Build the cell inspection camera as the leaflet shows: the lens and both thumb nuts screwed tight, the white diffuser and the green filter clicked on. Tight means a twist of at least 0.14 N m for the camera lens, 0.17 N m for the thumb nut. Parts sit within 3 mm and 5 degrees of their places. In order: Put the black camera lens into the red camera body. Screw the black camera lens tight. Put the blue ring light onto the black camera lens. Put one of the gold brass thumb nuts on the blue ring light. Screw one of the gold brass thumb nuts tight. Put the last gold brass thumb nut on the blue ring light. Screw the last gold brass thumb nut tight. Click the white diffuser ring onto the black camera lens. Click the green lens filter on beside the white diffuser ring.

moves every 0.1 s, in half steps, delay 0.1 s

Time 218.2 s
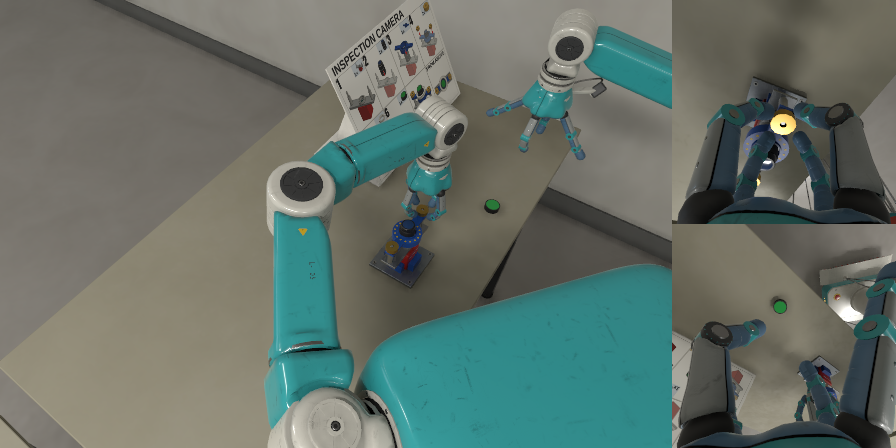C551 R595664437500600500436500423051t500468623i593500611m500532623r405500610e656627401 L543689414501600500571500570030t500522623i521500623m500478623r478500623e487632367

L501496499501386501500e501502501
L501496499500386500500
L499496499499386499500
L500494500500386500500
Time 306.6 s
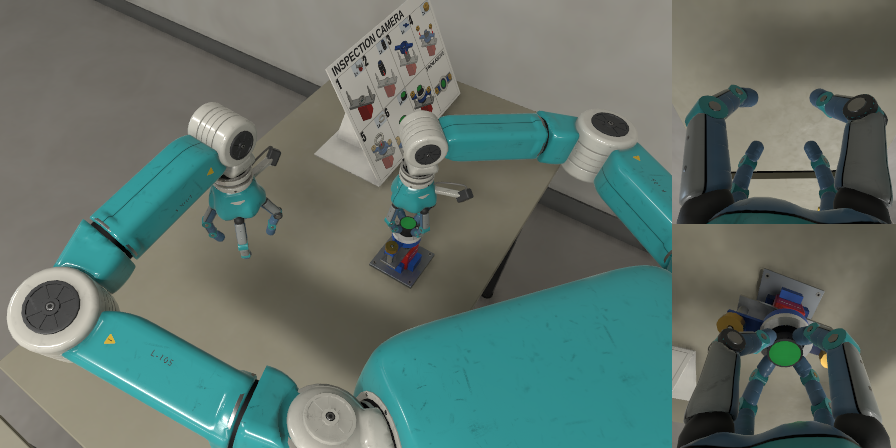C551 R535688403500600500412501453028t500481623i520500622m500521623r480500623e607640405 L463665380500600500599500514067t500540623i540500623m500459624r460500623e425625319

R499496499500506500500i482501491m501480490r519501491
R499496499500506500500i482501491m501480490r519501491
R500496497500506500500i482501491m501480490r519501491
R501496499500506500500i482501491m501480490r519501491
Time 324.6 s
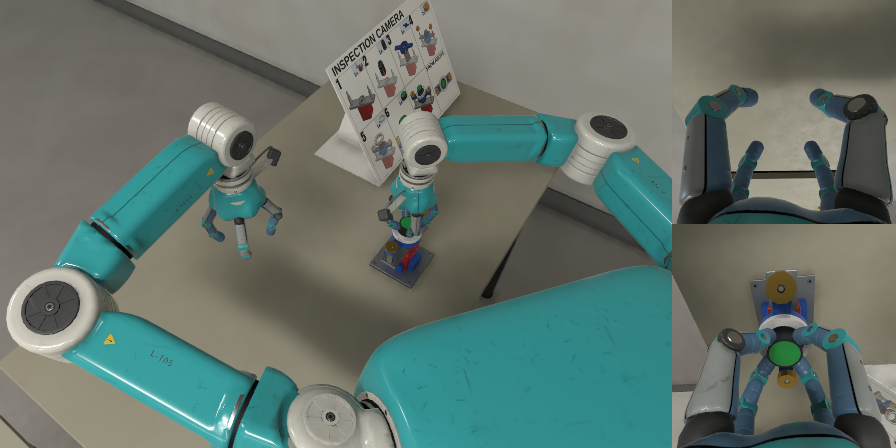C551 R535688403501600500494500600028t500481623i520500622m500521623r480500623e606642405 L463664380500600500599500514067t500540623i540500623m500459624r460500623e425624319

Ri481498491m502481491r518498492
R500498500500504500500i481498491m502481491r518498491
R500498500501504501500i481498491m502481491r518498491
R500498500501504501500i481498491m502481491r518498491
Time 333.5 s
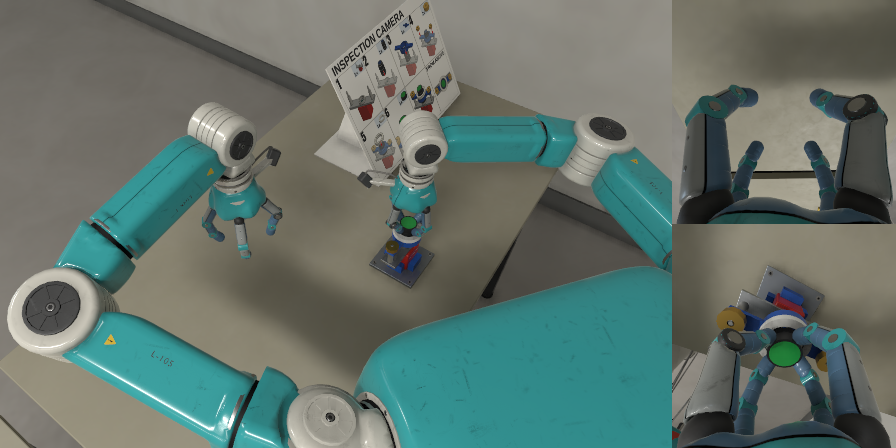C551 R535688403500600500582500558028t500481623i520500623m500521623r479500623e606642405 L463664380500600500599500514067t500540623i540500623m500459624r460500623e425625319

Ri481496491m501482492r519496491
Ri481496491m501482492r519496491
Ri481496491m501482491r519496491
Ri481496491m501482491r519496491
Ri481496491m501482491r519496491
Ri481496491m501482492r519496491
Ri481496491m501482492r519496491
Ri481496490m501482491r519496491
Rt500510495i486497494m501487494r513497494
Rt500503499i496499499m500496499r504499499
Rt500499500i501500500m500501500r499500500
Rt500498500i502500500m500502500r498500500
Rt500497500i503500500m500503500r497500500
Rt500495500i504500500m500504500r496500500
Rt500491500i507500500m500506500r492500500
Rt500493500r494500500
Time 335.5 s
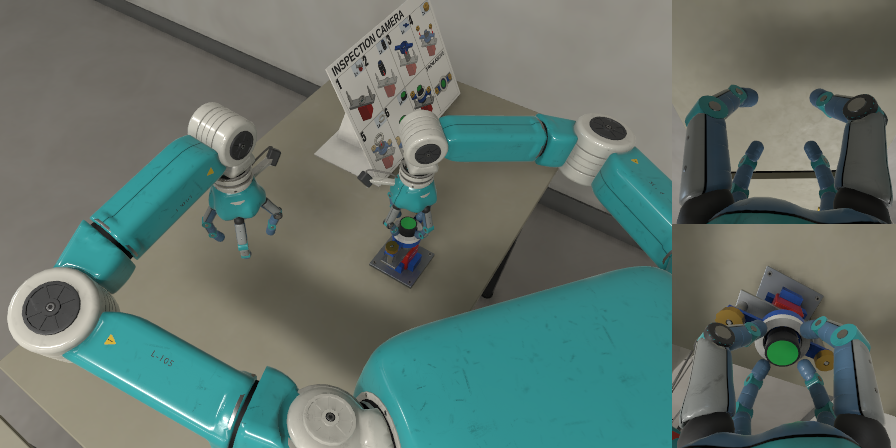C551 R535688403500600500582500558047t500470624i529500623m500529623r470500623e606642405 L463665380500600500599500514067t500540623i540500623m500459624r460500623e425625319

R500472497
R501462499
R503456497
R503448497
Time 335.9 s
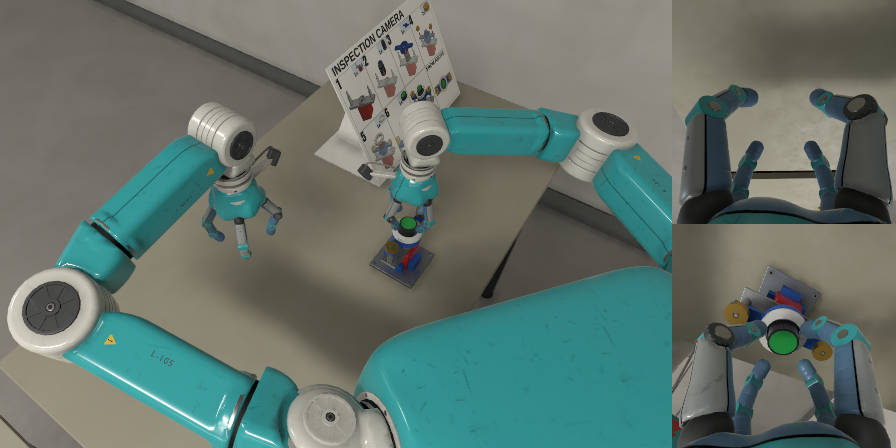C551 R535681403500600500582500558047t500470624i530500623m500530623r470500623e606639405 L463665380500600500599500514067t500540623i540500623m500459624r460500623e425625319

R504444501e501458499
R513440506e511444499 Le500498500
R523442513
R537456522e531462504 L501498499
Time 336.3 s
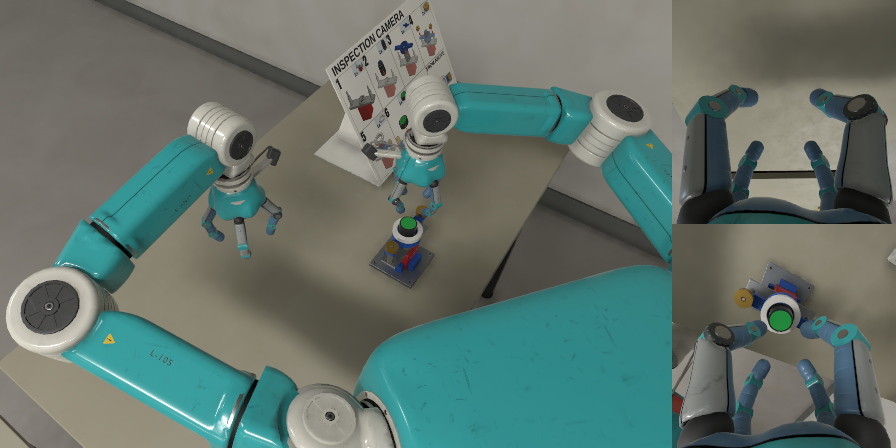C551 R537669404500600500582500558047t500470624i530500623m500530623r470500623e608629405 L463665380500600500599500514067t500540623i540500623m500459624r460500623e425625319

R546464530e544458504
R552474535
R555482535
R555488535
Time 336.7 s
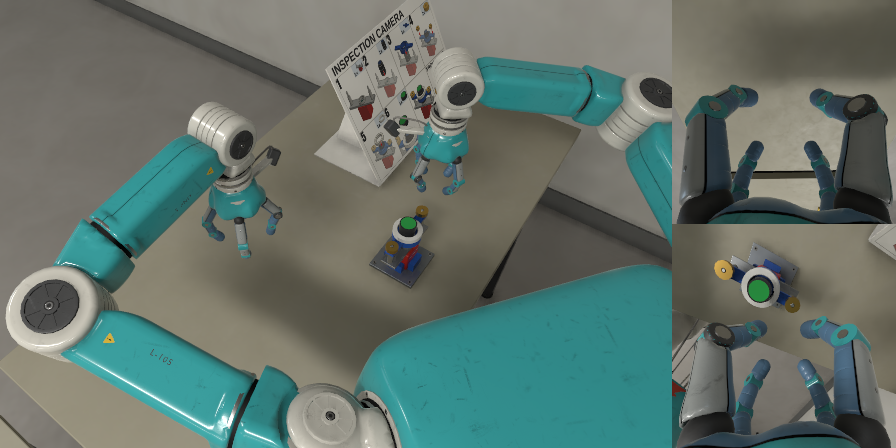C551 R548664412500600500582500558047t500470624i530500623m500530623r470500623e619624406 L463665380500600500599500514067t500540623i540500623m500459624r460500623e425624319

R556488536
R556490533
R553492531
R547494531
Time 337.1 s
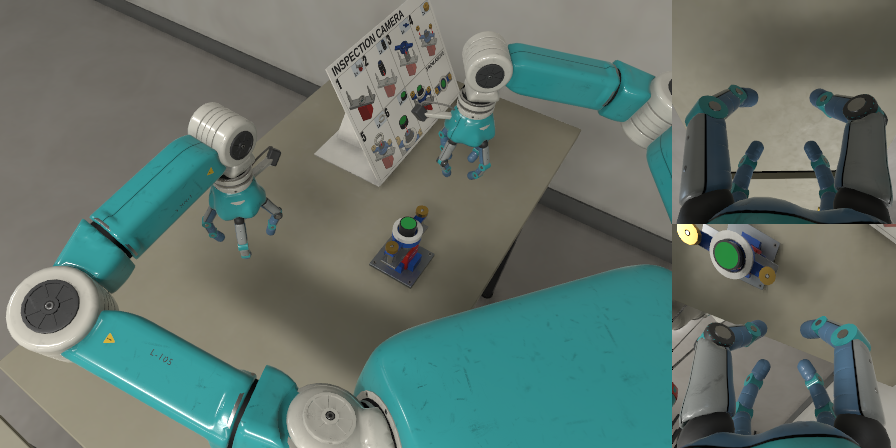C551 R560663419500600500582500558047t500470624i530500623m500530623r470500623e629624406 L463665380500600500599500514067t500540623i540500623m500459624r460500623e425624319

R543492530
R540492525e530492497
R537494522
R532494521
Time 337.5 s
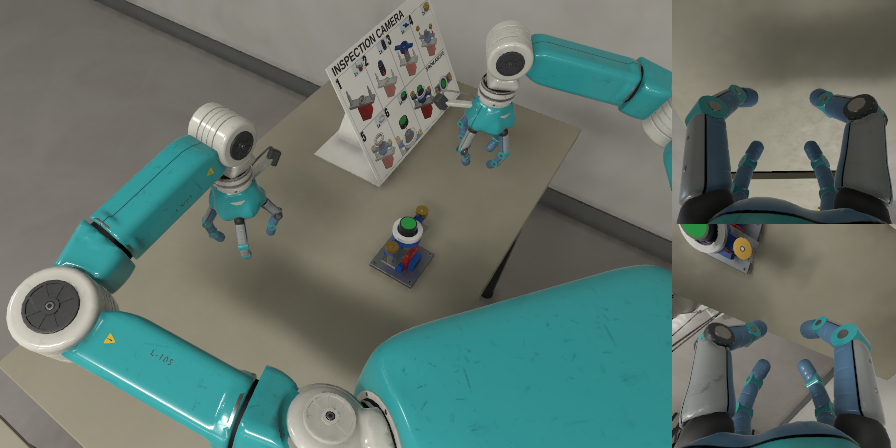C551 R568662425500600500582500558047t500470624i530500623m500530623r470500623e636624406 L463665380500600500599500514067t500540623i540500623m500459624r460500623e425625319

R525492517
R515494508
hold
hold
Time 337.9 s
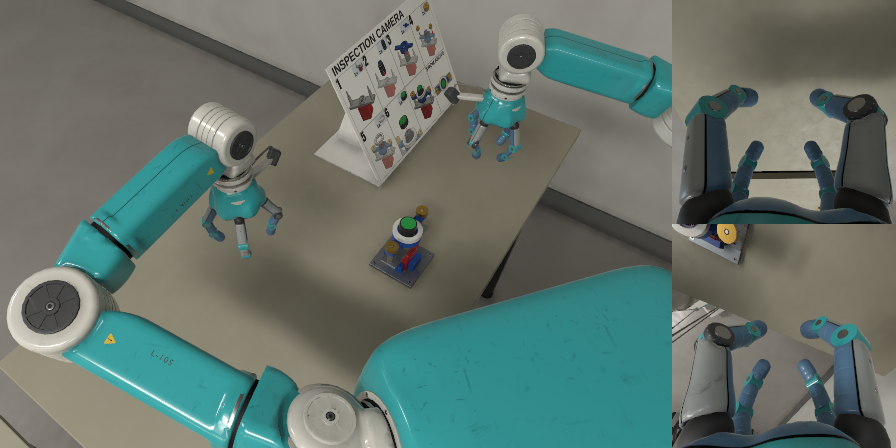C551 R572662428500600500582500558047t500470624i530500623m500530623r470500623e639624405 L463665380500600500599500514067t500540623i540500623m500459624r460500623e425625319

hold
hold
hold
hold
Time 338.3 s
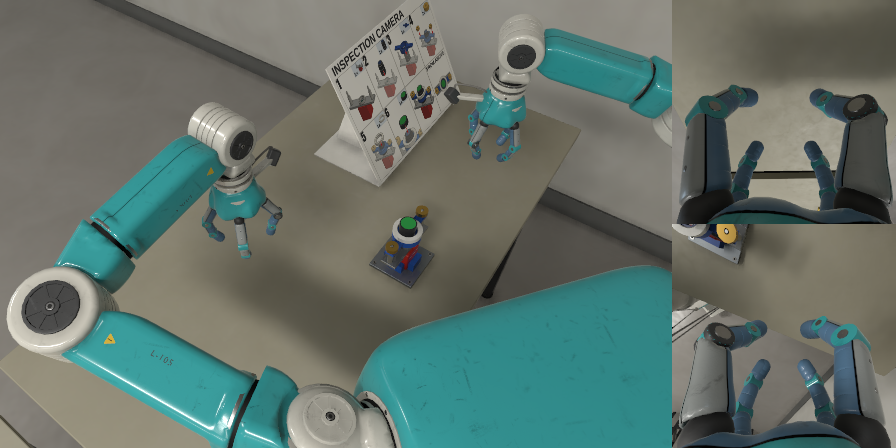C551 R572662428500600500582500558047t500470624i530500623m500530623r470500623e639624405 L463665380500600500599500514067t500540623i540500623m500459624r460500623e425625319

hold
hold
hold
hold
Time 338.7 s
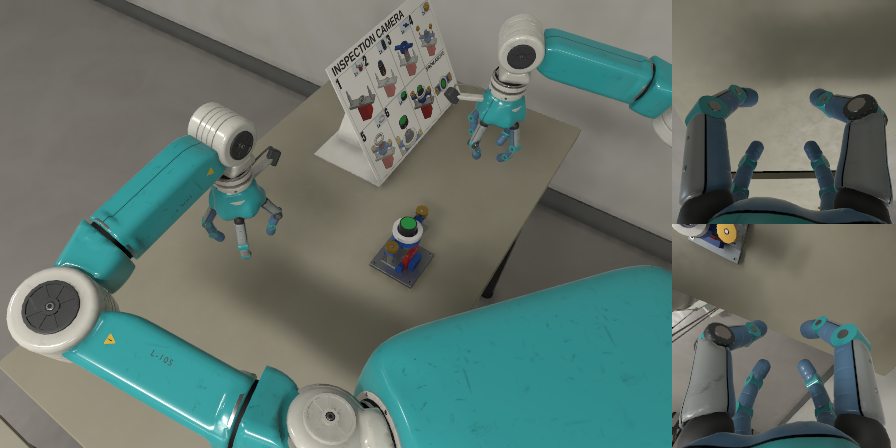C551 R572662428500600500582500558047t500470624i530500623m500530623r470500623e639624405 L463665380500600500599500514067t500540623i540500623m500459624r460500623e425625319

done
